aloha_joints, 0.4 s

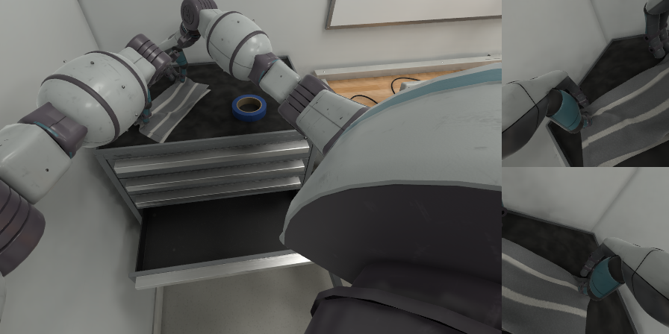R joints 58 45 -16 62 58 -67 -22, 834 -598 996, 2 0 -100, 98 19 2, 17, tips 21 39 153, 30 76 155, 6 77 154. L joints 88 -20 -88 50 36 -82 86, 764 -376 994, 3 1 -100, -98 -22 -3, 15, tips 21 -40 154, 30 -75 155, 6 -76 155. Torso joints 543. Camera 108 -62 1517, 38 -52 -77, -80 -60 0
[1.539, -0.341, -1.531, 0.866, 0.630, -1.435, 1.497, 0.13, 0.021, -0.040, 0.154, 0.030, -0.075, 0.155, 0.006, -0.076, 0.155, 1.007, 0.787, -0.286, 1.075, 1.007, -1.178, -0.378, 0.14, 0.021, 0.039, 0.153, 0.030, 0.076, 0.155, 0.006, 0.077, 0.154, 0.543]

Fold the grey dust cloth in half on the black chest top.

[1.553, -0.336, -1.516, 0.887, 0.634, -1.457, 1.494, 0.21, 0.021, -0.035, 0.153, 0.030, -0.081, 0.155, 0.006, -0.081, 0.154, 1.017, 0.795, -0.285, 1.092, 1.007, -1.200, -0.366, 0.23, 0.021, 0.034, 0.153, 0.030, 0.081, 0.155, 0.006, 0.081, 0.154, 0.543]
